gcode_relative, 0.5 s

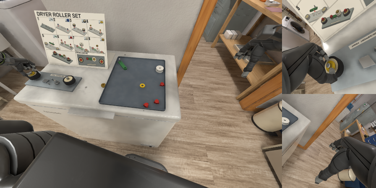R 499 -211 1092, 0 0 -100, 100 0 0, 81, tips 13 -10 103, 18 89 104, 3 89 105, -11 90 102, -24 88 86. L 368 762 900, -9 -3 -100, -94 -33 10, 15, tips 14 -19 91, 14 -57 92, 5 -36 59, -9 -34 53, -18 -34 48. Base. Camera 123 24 1318, 56 18 -81, 30 -95 0

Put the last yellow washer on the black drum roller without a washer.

T1 G91 G1 X-0.5 Y-0.4 Z0.1
T2 G91 G1 X26.2 Y-125.7 Z15.3 A-0.1 B0.1 C-0.5 S25.5
T2 M100 (thumb) -0.9 4.9 -1.0
T2 M100 (index) -1.0 -7.8 -0.1
T2 M100 (middle) 0.0 0.1 3.0
T2 M100 (ring) 0.0 0.1 2.2
T2 M100 (little) -0.2 0.0 1.0
